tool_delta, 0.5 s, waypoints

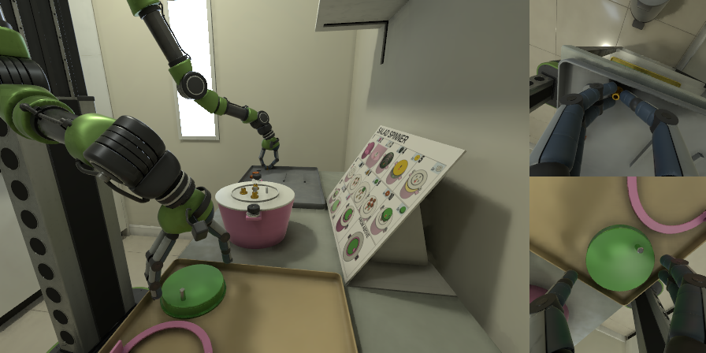R -130 286 366, 0 100 0, -81 0 -59, 116, tips 0 -67 145, 12 66 147, -12 66 147. L 11 310 1196, -14 99 -2, 99 14 10, 4, tips 0 11 145, 12 -10 146, -12 -10 147. Base. Camera 336, 0 29 96, 100 1 0

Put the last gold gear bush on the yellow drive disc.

R500500500500500500499t500500500i500500500m500500501 L438484445500502513496t500497499i500502500m500503499 B500500500
